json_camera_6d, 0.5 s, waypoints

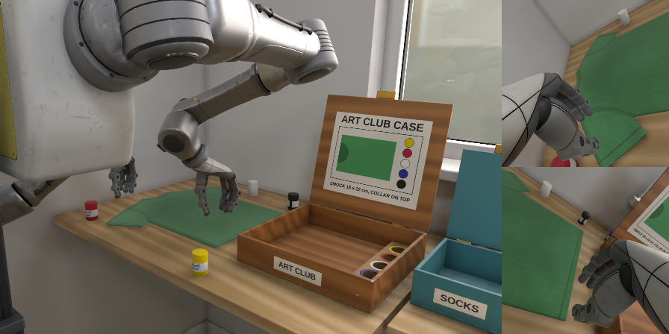R -90 103 1093, 0 97 25, 78 -16 61, 35, tips 14 24 134, 25 75 136, 6 75 135, -11 77 131. L -363 66 1231, -2 97 25, -28 23 -93, 35, tips 14 -24 134, 25 -75 136, 6 -75 135, -11 -77 131. Base. Camera 471, 2 -97 -25
{"right": {"position": [-0.090, 0.103, 1.093], "rotation": [-0.628, -0.199, 0.753, 0.778, -0.155, 0.608], "gripper": 0.035, "thumb": [0.014, 0.024, 0.134], "index": [0.025, 0.075, 0.136], "middle": [0.006, 0.075, 0.135], "ring": [-0.011, 0.077, 0.131]}, "left": {"position": [-0.363, 0.066, 1.231], "rotation": [0.960, 0.085, -0.267, -0.280, 0.234, -0.931], "gripper": 0.035, "thumb": [0.014, -0.024, 0.134], "index": [0.025, -0.075, 0.136], "middle": [0.006, -0.075, 0.135], "ring": [-0.011, -0.077, 0.131]}, "base": [0.000, 0.000, 0.000]}

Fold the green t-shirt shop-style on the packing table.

{"right": {"position": [-0.098, 0.157, 1.108], "rotation": [-0.757, -0.174, 0.629, 0.653, -0.171, 0.738], "gripper": 0.024, "thumb": [0.015, 0.027, 0.134], "index": [0.025, 0.074, 0.135], "middle": [0.006, 0.075, 0.135], "ring": [-0.011, 0.074, 0.131]}, "left": {"position": [-0.370, 0.121, 1.224], "rotation": [0.989, 0.060, -0.139, -0.149, 0.241, -0.959], "gripper": 0.025, "thumb": [0.015, -0.027, 0.134], "index": [0.025, -0.074, 0.135], "middle": [0.006, -0.074, 0.135], "ring": [-0.011, -0.074, 0.131]}, "base": [0.000, 0.000, 0.000]}
